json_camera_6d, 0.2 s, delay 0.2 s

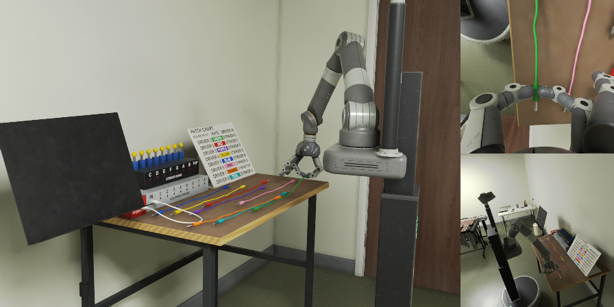R 353 110 2477, -8 98 19, -86 -16 49, 5, tips 0 -17 156, 30 108 169, 0 11 159, -30 107 171. Base. Camera 545, 1 -99 -16
{"arm": {"position": [0.353, 0.110, 2.477], "rotation": [-0.506, 0.127, -0.853, -0.859, -0.162, 0.486], "gripper": 0.005, "thumb": [0.000, -0.017, 0.156], "index": [0.030, 0.108, 0.169], "middle": [0.000, 0.011, 0.159], "ring": [-0.030, 0.107, 0.171]}, "base": [0.000, 0.000, 0.000]}

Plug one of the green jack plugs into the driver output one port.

{"arm": {"position": [0.351, 0.077, 2.471], "rotation": [-0.506, 0.127, -0.853, -0.859, -0.162, 0.486], "gripper": 0.000, "thumb": [0.000, -0.002, 0.147], "index": [0.030, 0.097, 0.176], "middle": [0.000, -0.014, 0.142], "ring": [-0.030, 0.103, 0.173]}, "base": [0.000, 0.000, 0.000]}
